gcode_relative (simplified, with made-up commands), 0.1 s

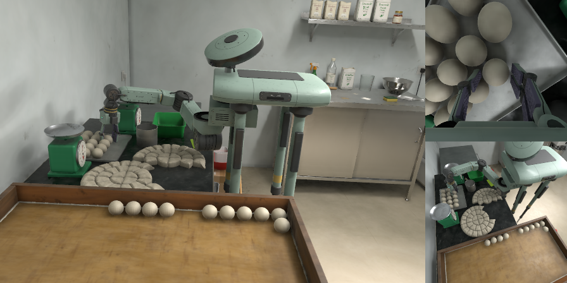R 727 -193 30, 12 -2 -99, -70 -71 -7, 60. Base. Camera 216 1521 717, -1 -93 -36, -100 -1 6

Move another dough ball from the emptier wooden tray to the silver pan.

G91 G1 X0.0 Y0.0 Z17.8
